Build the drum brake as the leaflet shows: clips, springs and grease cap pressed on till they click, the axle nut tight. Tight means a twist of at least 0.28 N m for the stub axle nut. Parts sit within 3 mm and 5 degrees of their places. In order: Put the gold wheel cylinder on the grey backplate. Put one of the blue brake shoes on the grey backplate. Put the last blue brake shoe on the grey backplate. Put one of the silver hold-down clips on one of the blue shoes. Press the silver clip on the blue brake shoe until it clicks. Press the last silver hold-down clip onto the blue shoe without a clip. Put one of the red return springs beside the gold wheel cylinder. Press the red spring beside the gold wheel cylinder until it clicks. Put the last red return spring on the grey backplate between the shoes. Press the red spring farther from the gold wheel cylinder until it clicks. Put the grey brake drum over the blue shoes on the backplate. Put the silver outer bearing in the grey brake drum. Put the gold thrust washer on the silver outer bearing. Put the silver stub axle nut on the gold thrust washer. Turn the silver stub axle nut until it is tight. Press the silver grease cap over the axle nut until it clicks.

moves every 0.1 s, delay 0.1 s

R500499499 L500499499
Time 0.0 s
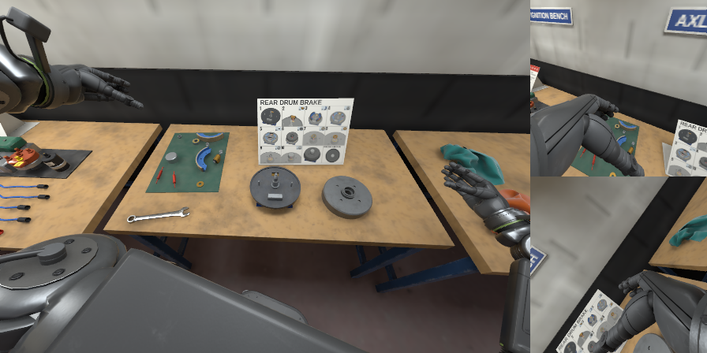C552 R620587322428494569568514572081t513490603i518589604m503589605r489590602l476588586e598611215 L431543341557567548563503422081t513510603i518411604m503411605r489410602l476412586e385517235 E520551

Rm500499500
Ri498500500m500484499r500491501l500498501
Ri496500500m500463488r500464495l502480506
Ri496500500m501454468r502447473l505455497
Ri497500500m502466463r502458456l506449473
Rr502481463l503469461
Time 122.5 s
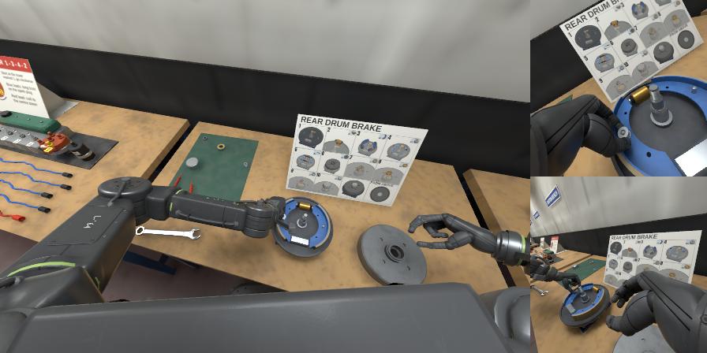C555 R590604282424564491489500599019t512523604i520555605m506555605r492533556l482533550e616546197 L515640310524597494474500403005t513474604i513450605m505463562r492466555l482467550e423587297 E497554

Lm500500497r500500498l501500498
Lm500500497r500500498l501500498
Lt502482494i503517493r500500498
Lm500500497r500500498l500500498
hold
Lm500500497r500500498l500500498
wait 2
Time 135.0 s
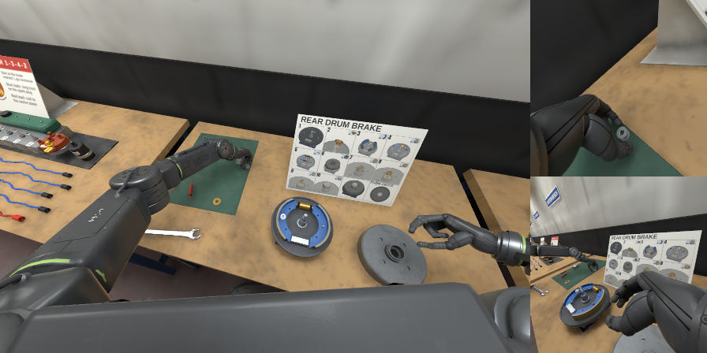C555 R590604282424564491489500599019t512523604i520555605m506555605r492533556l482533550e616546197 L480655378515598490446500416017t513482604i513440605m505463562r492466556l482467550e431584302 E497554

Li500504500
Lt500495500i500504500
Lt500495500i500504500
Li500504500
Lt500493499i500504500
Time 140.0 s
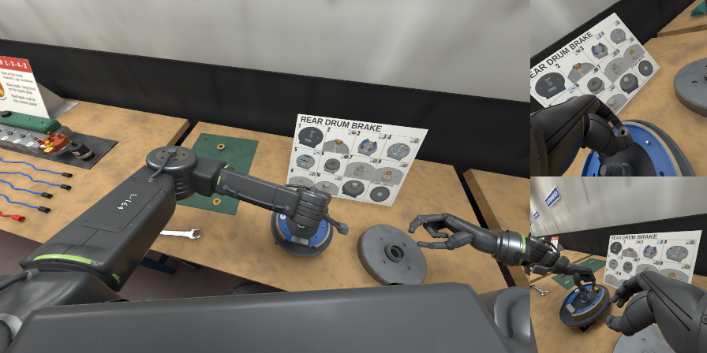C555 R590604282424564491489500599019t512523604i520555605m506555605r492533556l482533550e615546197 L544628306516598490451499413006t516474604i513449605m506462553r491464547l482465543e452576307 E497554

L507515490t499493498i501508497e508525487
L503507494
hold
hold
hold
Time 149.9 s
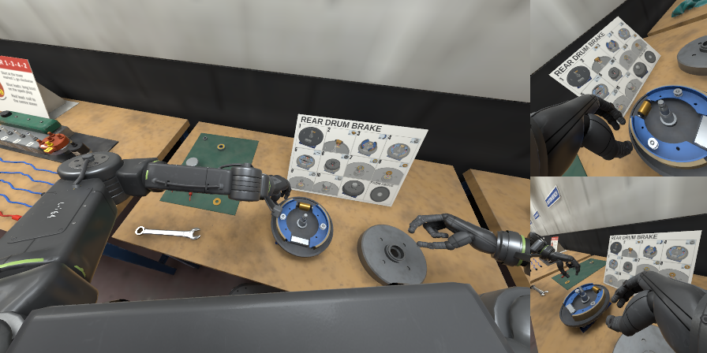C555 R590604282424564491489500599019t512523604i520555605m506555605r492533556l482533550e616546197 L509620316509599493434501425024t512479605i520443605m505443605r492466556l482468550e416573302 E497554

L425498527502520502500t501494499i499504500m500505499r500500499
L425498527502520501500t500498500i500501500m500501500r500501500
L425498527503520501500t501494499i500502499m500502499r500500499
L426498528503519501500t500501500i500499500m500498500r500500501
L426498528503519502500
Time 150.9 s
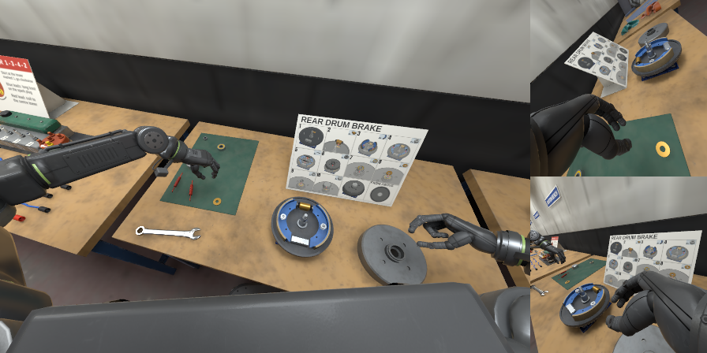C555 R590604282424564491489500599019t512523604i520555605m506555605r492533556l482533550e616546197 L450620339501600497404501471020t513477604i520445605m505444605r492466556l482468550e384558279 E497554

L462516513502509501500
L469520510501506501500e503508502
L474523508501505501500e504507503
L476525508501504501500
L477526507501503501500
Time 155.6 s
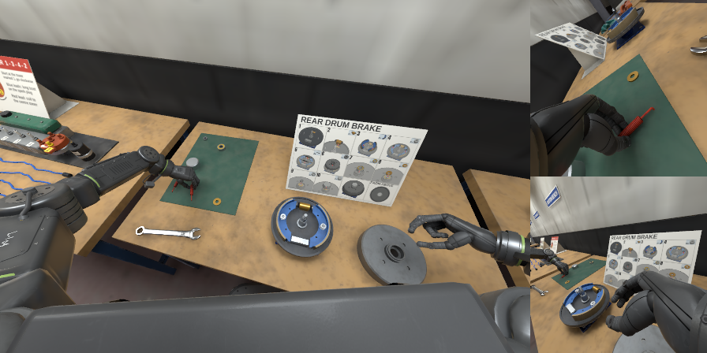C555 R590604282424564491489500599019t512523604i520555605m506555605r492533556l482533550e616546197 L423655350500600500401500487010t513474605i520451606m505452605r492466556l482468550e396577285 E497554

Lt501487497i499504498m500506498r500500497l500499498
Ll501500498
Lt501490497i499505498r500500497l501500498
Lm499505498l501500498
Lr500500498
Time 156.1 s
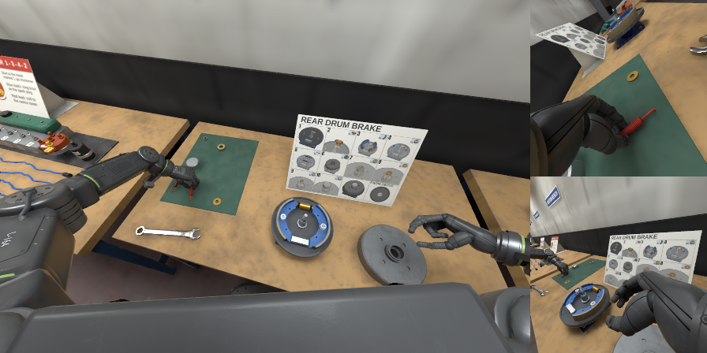C555 R590604282424564491489500599019t512523604i520555605m506555605r492533556l482533550e616546197 L423655350500600500401500487007t513471604i520452606m506452605r492467553l482467548e396577285 E497554

Lr500500498l500500498
L499496499
L499488499r500500498l500500498
L500479499
L501473499
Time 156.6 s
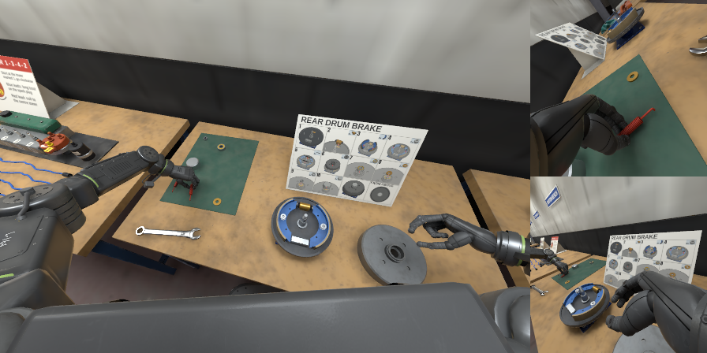C555 R590604282424564491489500599019t512523604i520555605m506555605r492533556l482533550e616546197 L423654350500600500401500487007t513471604i520452605m505452605r492467550l482467545e395576285 E497554

L506469497500499500500r500499498l500499499
L514466494500497500500
L525460491500495499500e482475489
L535453488500493499500
L544448485500492499500
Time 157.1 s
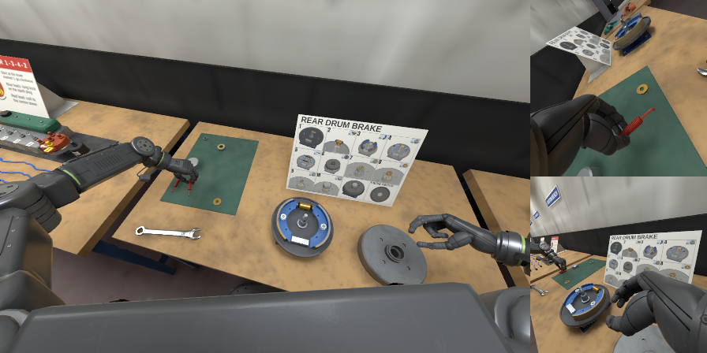C555 R590604282424564491489500599019t512523604i520555605m506555605r492533556l482533550e616546197 L427642349499600500401499484007t513471604i520452605m505452605r492466548l482466543e389569282 E497554

L548445484500491499500
L553447483500489499500
L557452481501487498500
L563464479501482498500e501476506
L568477478501478498500e507480513
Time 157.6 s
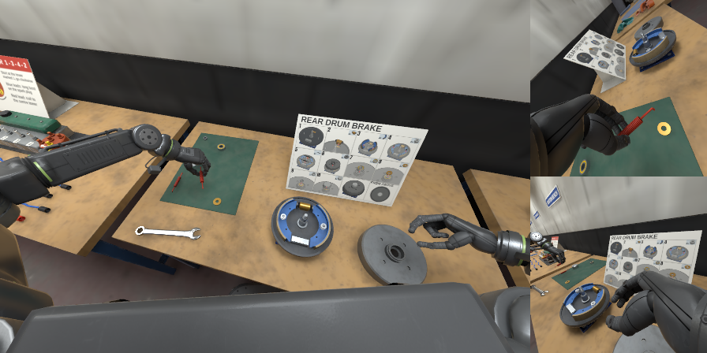C555 R590604282424564491489500599019t512523604i520555605m506555605r492533556l482533550e616546197 L447621343499600501404500471007t513471604i520452605m505452605r492466548l482466543e384558279 E497554

L571488476501474498500e515488521
L573494475501472497500r500499499l500499499
L574497475502471497500
L575497476502471496500
L575497477503470496500
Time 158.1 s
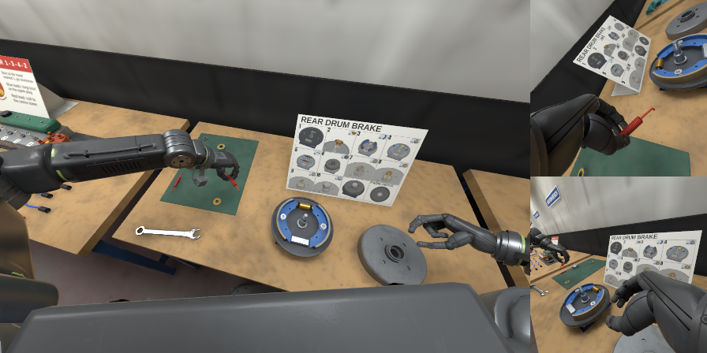C555 R590604282424564491489500599019t512523604i520555605m506555605r492533556l482533550e616546197 L475616334499600502420500440007t513471604i520452605m505452605r492465547l482465543e391555288 E497554

L575497477503470496500
L573498477503470497500e575522542
L569501478503471497500e583507540
L560506480503475498500e581495533
L548510484502482498500e568491523
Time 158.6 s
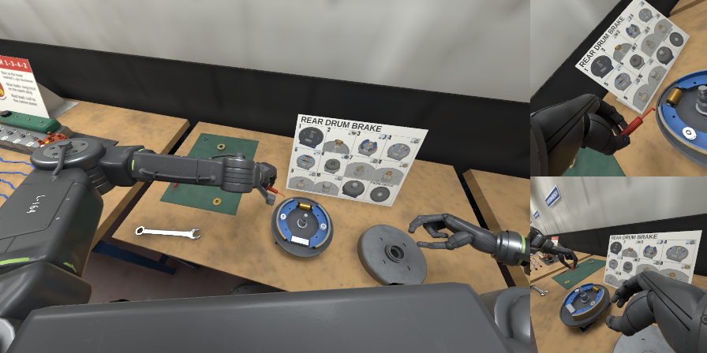C555 R590604282424564491489500599019t512523604i520555605m506555605r492533556l482533550e616546197 L505616324501600504450504413007t513471604i520452605m505452605r492465547l482465542e416564304 E497554

L536515487502488499500e556493514
L528519490501492499500e545498508
L524522491501494500500e540500505
L522525491500495500500e538500503
L521526492500495500500i499504499m500506497r499499500e535503501
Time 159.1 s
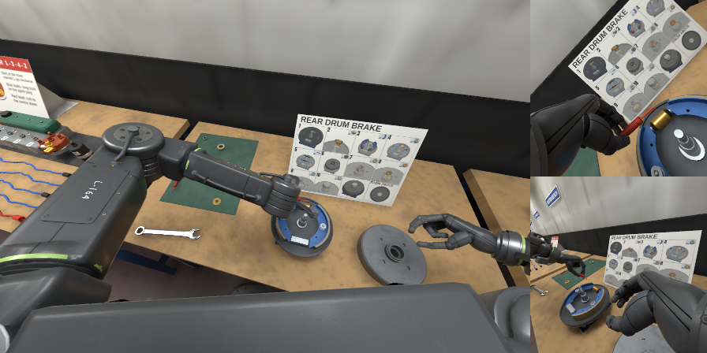C555 R590604282424564491489500599019t512523604i520555605m506555605r492533556l482533550e615546197 L521622319502600507468507406007t513471604i520452605m505452605r492465547l482465542e439562310 E497554

L521526492500495499500e533510498
L520525492500496499500e530514496
L518523493501496499500e527515495
L514518494
hold
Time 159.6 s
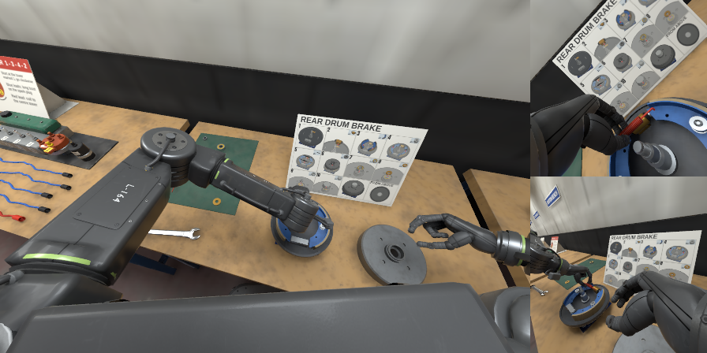C555 R590604282424564491489500599019t512523604i520555605m506555605r492533556l482533550e615546197 L529633317502600507474507404007t513471604i520452606m506452605r491464547l482465542e452566310 E497554

L503504498500499500500
hold
hold
hold
hold
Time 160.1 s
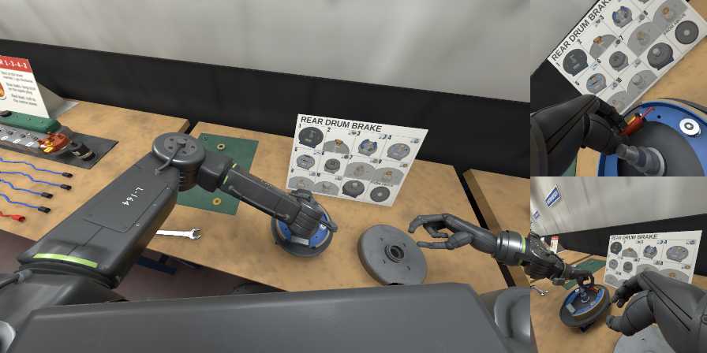C555 R590604282424564491489500599019t512523604i520555605m506555605r492533556l482533550e616546197 L531636316502600507475507403006t513471604i520452606m506453605r491464547l482465542e456568309 E497554

hold
L500503498501501502500
L500505498502503505500
L500507498502504507500
L500508497502504507500e513497499
L500506496502503505500
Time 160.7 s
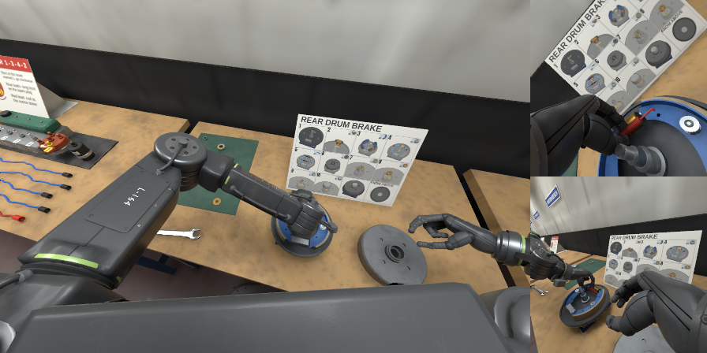C555 R590604282424564491489500599019t512523604i520555605m506555605r492533556l482533550e616546197 L531637316498600507473506404006t512471604i520452606m506453605r491464547l482465542e457568309 E497554

L500503496
hold
hold
L500500496502500501500t503492498
hold
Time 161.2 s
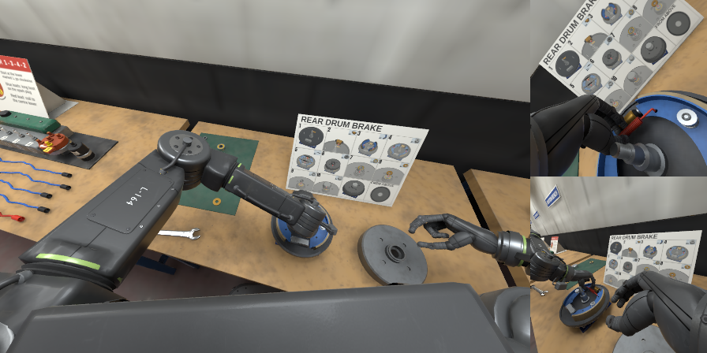C555 R590604282424564491489500599019t512523604i520555605m506555605r492533556l482533550e615545196 L531638316494600508470506405006t512470604i520451606m506452605r491464547l482465542e458566308 E497554

hold
L501501497501499500500
L501501497501498500500
L501502497
L501502497501498500500
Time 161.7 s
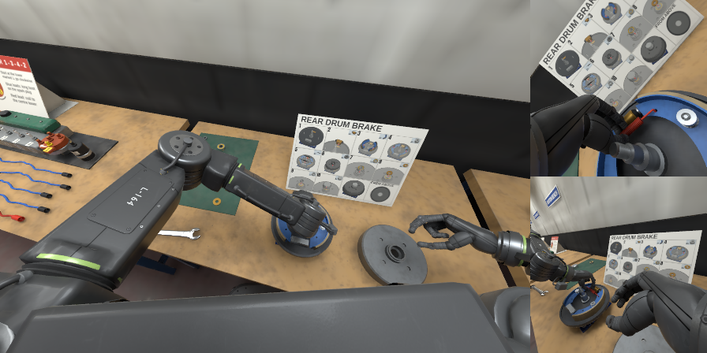C555 R590604282424564491489500599019t512523604i520555605m506555605r492533556l482533550e616545196 L531638316494600507470505405005t512470604i520452606m506453605r491464547l482465542e459567308 E497554

hold
L500502497
L500503497
hold
hold
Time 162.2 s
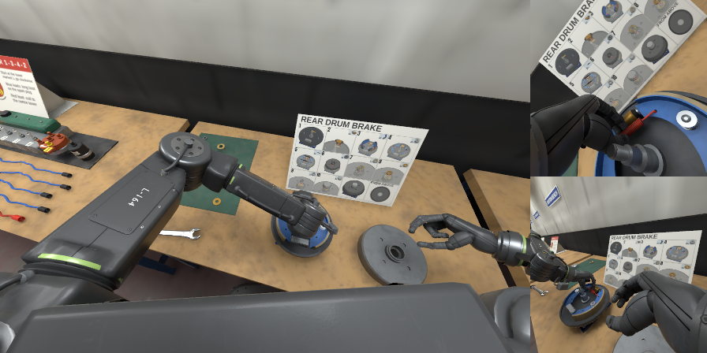C555 R590604282424564491489500599019t512523604i520555605m506555605r492533556l482533550e615545197 L531639316495600507472505404005t512471604i520453605m506453605r491464547l482465542e459567308 E497554

L500502497t503493498i500501500m499504499l500500501
L499503497501500498500e496508498
L499503497500500495500r500500501e490512498
Le489515497
L498504496
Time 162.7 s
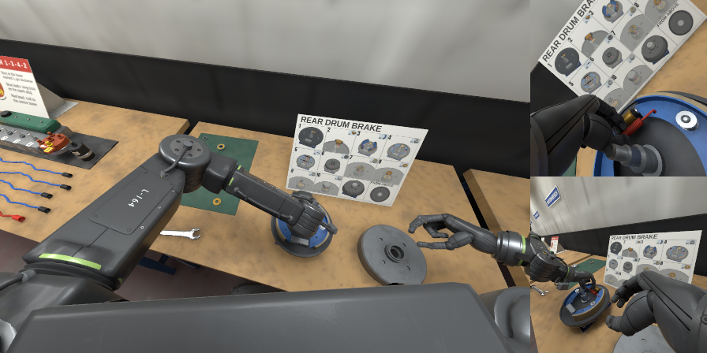C555 R590604282424564491489500599019t512523604i520555605m506555605r492533556l482533550e615546197 L532639316497600506472505404005t513471605i520454605m505454605r491464547l481465543e457569308 E497554

Le495514496
hold
hold
hold
hold
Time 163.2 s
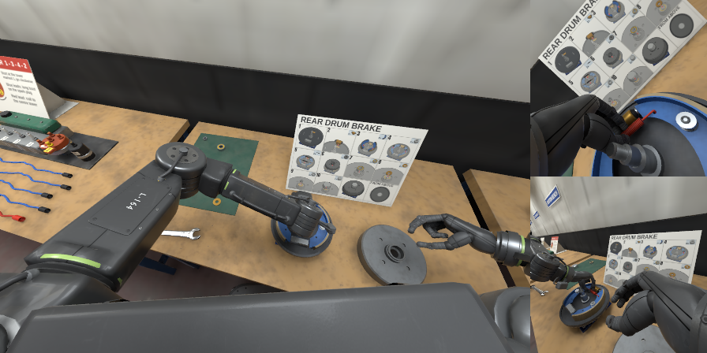C555 R590604282424564491489500599019t512523604i520555605m506555605r492533556l482533550e615546197 L531640316499600506473505404005t513471605i520454605m505454604r491464548l481465543e455573307 E497554

hold
hold
L499503498499500500500e499507498
L500501499496500501500e498509497
L500500499494500502500e497510497
L500500500494500502500t501492497m500501499r500500501l501501501
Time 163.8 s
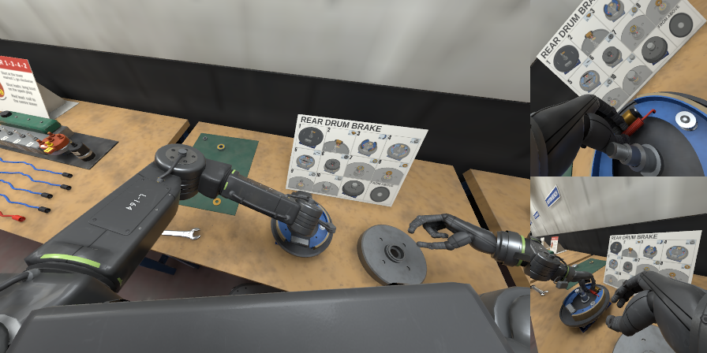C555 R590604282424564491489500599019t512523604i520555605m506555605r492533556l482533550e615546197 L531640316498600504473503404005t513471605i520454605m505455604r491464548l481465543e454574307 E497554

L500501500
Le499506498
L499502499499500500500t501491497i500502499m500502499r500500499
L499503499l500499499
L499504499
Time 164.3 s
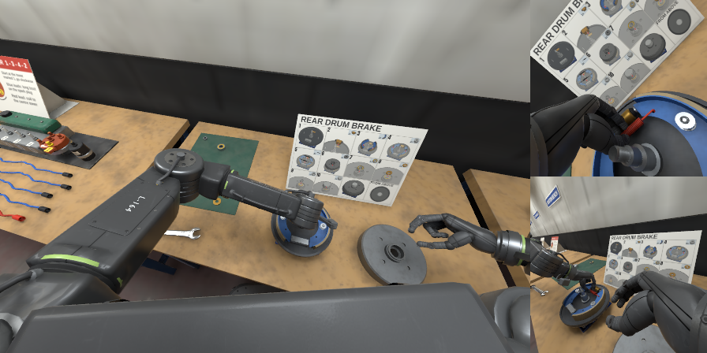C555 R590604282424564491489500599019t512523604i520555605m506555605r492533556l482533550e616546197 L532639316497600498473498404005t513471604i520453606m505454604r491464549l482466544e453576307 E497554

hold
L499505499
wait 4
L500502499500500500500t500491497r500499499l500500499
L500500499e502496501
L499500499e503496501
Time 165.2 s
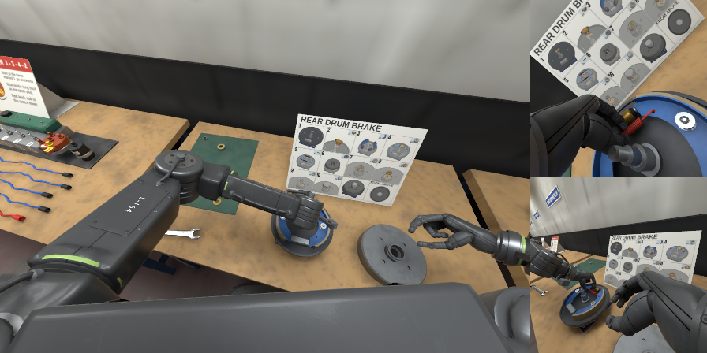C555 R590604282424564491489500599019t512523604i520555605m506555605r492533556l482533550e616546197 L532639316497600499473498404005t513471604i520453605m505454604r491464548l482465543e454577307 E497554

L499500499500500500500
L499500500
L499501500
hold
L499502500
L499503500
L499504500
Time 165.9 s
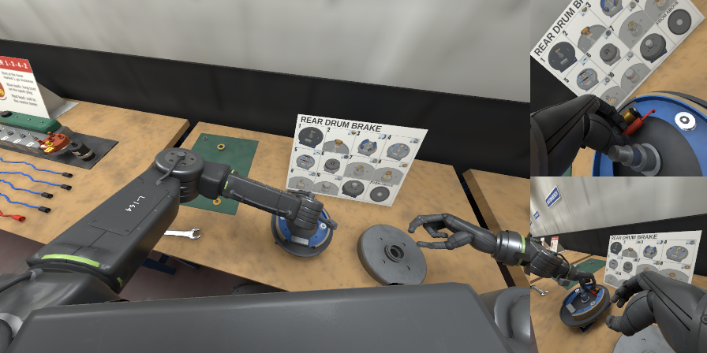C555 R590604282424564491489500599019t512523604i520555605m506555605r492533556l482533550e616546197 L532640316497600499473498404005t513471604i520453605m505454604r491464547l482465542e454576307 E497554

hold
hold
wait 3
L499501499
L500499498
hold
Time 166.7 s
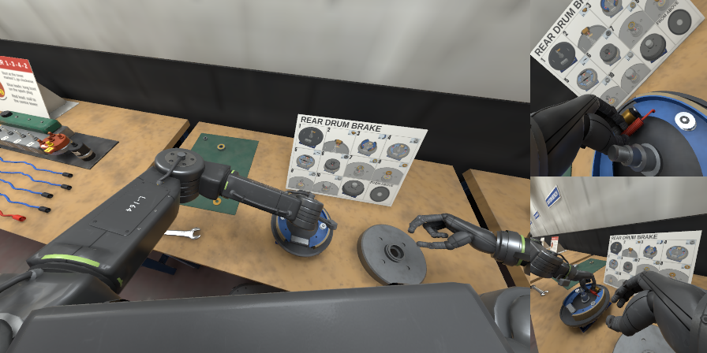C555 R590604282424564491489500599019t512523604i520555605m506555605r492533556l482533550e616546197 L532640316497600499473499404005t513471604i520453605m505454604r491464547l482465542e454576307 E497554

L500499499
L499499499
L499499500
hold
hold
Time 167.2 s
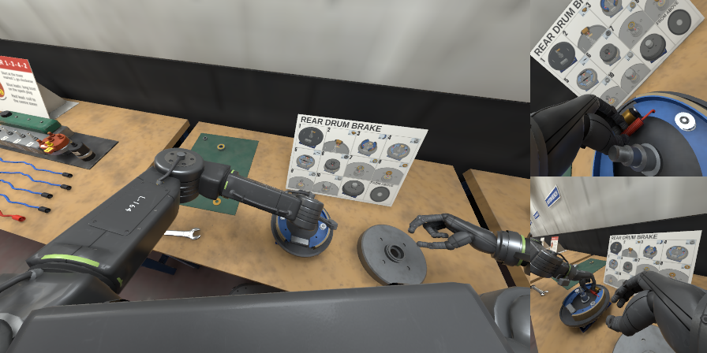C555 R590604282424564491489500599019t512523604i520555605m506555605r492533556l482533550e615546197 L532639316497600499473498404005t513470604i520453605m505454604r491464547l482465542e454576307 E497554

hold
hold
hold
hold
hold
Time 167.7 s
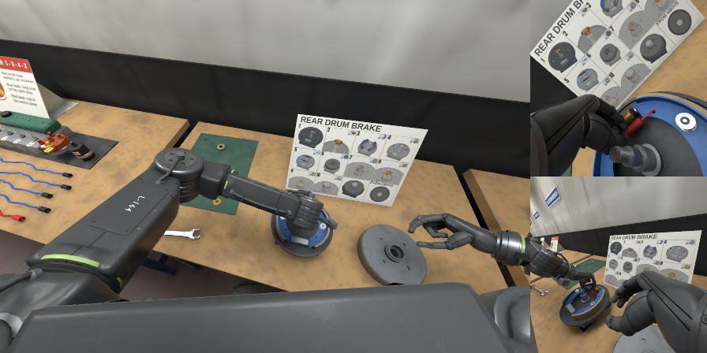C555 R590604282424564491489500599019t512523604i520555605m506555605r492533556l482533550e615546197 L531639316497600499473498404005t513470604i520453605m505454604r491464547l482465542e453576307 E497554

L499501500
hold
L499502499
L499503499
hold
L498504500
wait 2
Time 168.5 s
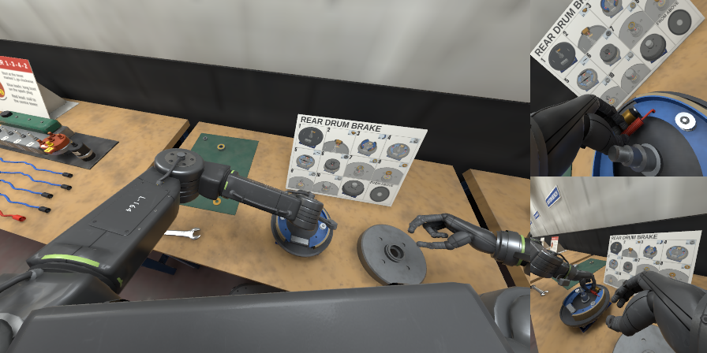C555 R590604282424564491489500599019t512523604i520555605m506555605r492533556l482533550e616546197 L532640316497600499473499404004t513470604i520453605m505454604r491464547l482465542e454576307 E497554

hold
L499502499t500496499i500501500m500501500
L500501498t500499500i500499500m500499500
L500500498t500501500
L500499498t500501500i500498500m500498500
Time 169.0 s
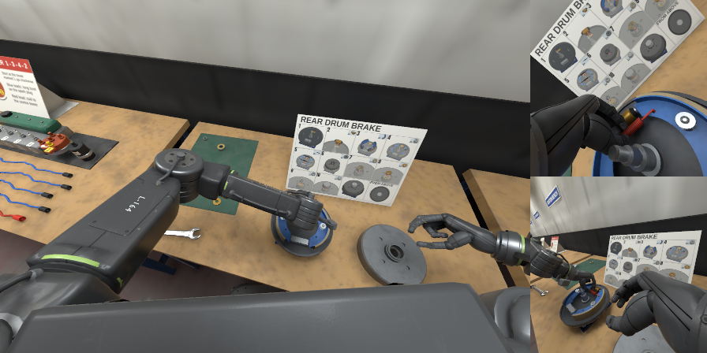C555 R590604282424564491489500599019t512523604i520555605m506555605r492533556l482533550e615546197 L531640316497600500473499404005t513471604i520453605m505454604r491464547l482465542e453576307 E497554

L499497498t500502499i500497500m500496500e502494502
L499495498t500503500i500496501e502491503
L500492498i500496500m500495501e503488504
L500490498t501505500i500496500e503490503
L500491498t501504500m500499501e502491503
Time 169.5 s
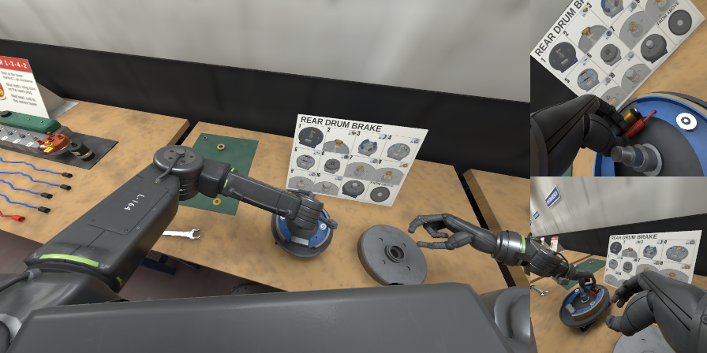C555 R590604282424564491489500599019t512523604i520555605m506555605r492533556l482533550e615546197 L531638316497600499473498404010t512473604i520450605m505450604r491464547l482465542e454574307 E497554

L500492498t501504500i501500500e502492502
L500494498i500501500m500501500
hold
Lt501500500
hold
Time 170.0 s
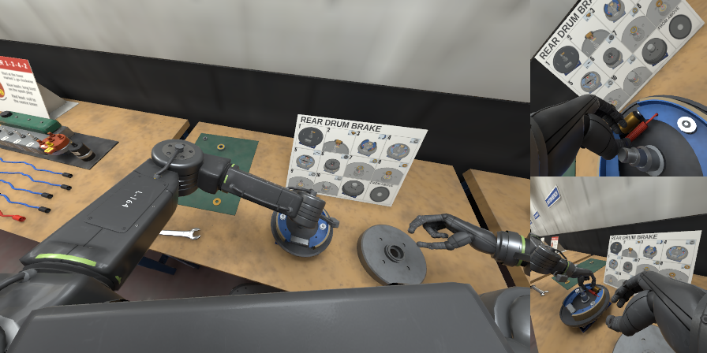C555 R590604282424564491489500599019t512523604i520555605m506555605r492533556l482533550e615546197 L532636316497600499473498404014t513476604i520449605m505450605r491464547l482465542e454571308 E497554

hold
Lt500499500
Li500499500m500499500r500500501l500500501
Lt499499500
Lt499498500i500498500m500498500r500501503l500501503
Lt499499501r500502505
Lm500499501l501501504
Lm500499501r500500503
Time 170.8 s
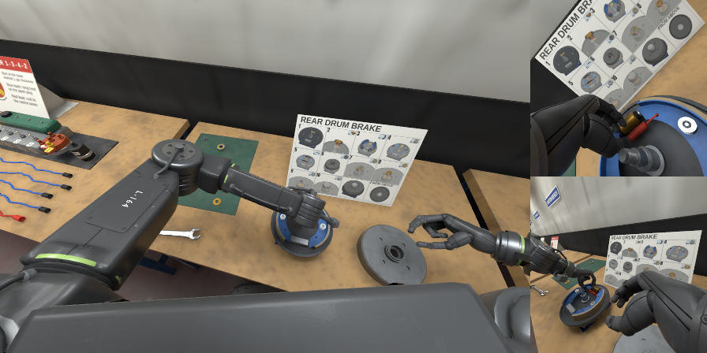C555 R590604282424564491489500599019t512523604i520555605m506555605r492533556l482533550e615546197 L532636316497600499473498404015t512474604i520447605m505448604r492465551l481466545e454571308 E497554

L499498500r500500502l500500502
L499497503l500500501
L499496506r500500501l500500501e498502500
L499495507r500500501l500500501e497505499
L499496506
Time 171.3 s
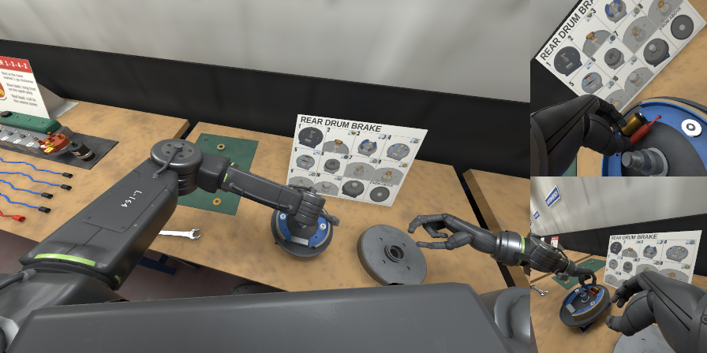C555 R590604282424564491489500599019t512523604i520555605m506555605r492533556l482533550e615546197 L532635317497600499473498404015t512474605i520447605m505447605r492465554l482467548e454571308 E497554

Lr500501501
Ll501500501
L499499500
hold
Ll500501501
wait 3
L499501493t500496500i500502501m500503500e503496501
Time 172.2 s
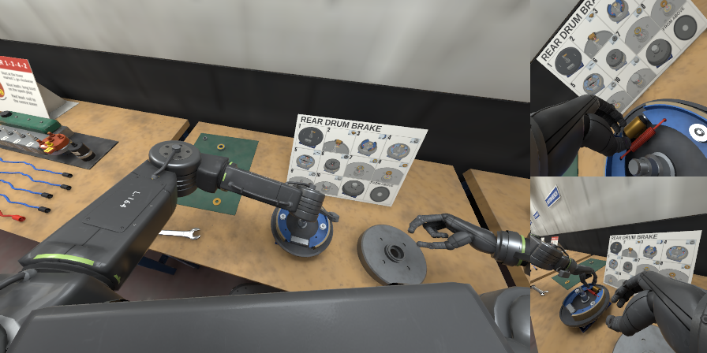C555 R590604282424564491489500599019t512523604i520555605m506555605r492533556l482533550e615546197 L532634319497600499473498404015t512474605i520447605m505447605r492466555l482467550e453572308 E497554

L498503488t500494500i500504501m500505500e505495501
L499505488t500494500i500505500m500505500
L499506493t500494500i500507500m500505500
L499506497t500494500i500507500m500505500
L499506499i500506500m500505500
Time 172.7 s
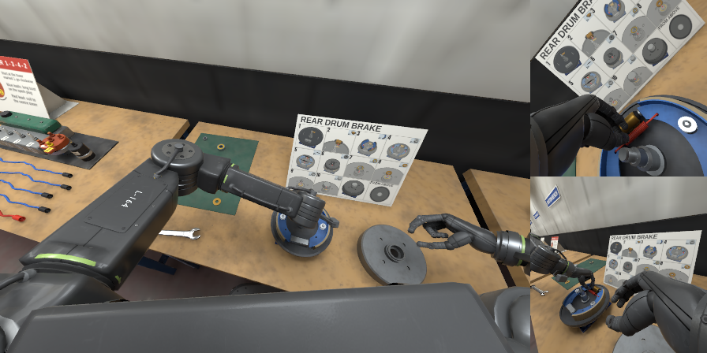C555 R590604282424564491489500599019t512523604i520555605m506555605r492533556l482533550e615546197 L531636316497600499473498404001t512467605i520453606m505453606r492466555l482467551e454571308 E497554

L499505499t501494498i499505498m500503499l500500499e500507498
L499504498t501490497i498506498m500505498r500500498l500499498
Lt502484494i498508497m500508496l501500498
Lt503476489i497512495m499511494r500500497l501500498
Lt501487495i498508497m499506497l501500498
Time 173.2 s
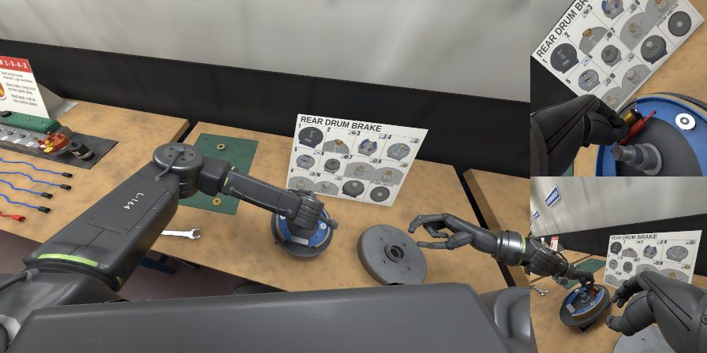C555 R590604282424564491489500599019t512523604i520555605m506555605r492533556l482533550e615546197 L531638316497600499473498404000t513462604i520458606m506458605r492466554l482467549e454573308 E497554

Lt500492497i498505498m499504498r500500498l500500498
Lt499502500i498500500m499501500r500499499l500499499
Lt500492497i498505498m499505498
Lt501490496i498506498
Lt501488495m499506497r500500499
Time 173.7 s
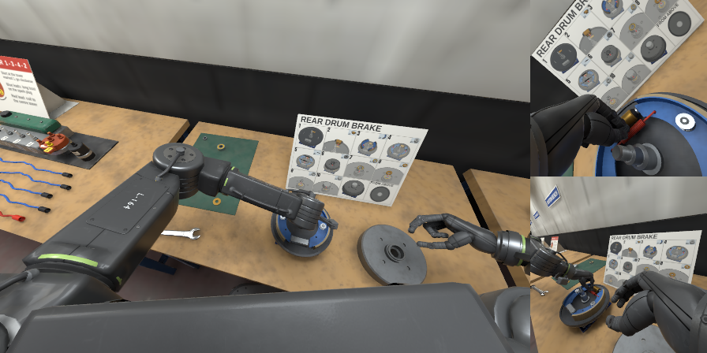C555 R590604282424564491489500599019t512523604i520555605m506555605r492533556l482533550e615546197 L531638316497600499473498404000t513462604i521458606m505458605r492466552l482466547e454573308 E497554

Lt501491497m500504498l500500499
Lt501493497i498504498
hold
L499500499t500494498i498503499m500503499r500500501l500500501
L499502499t501490497i498504499m500504498
L499503499e499506498
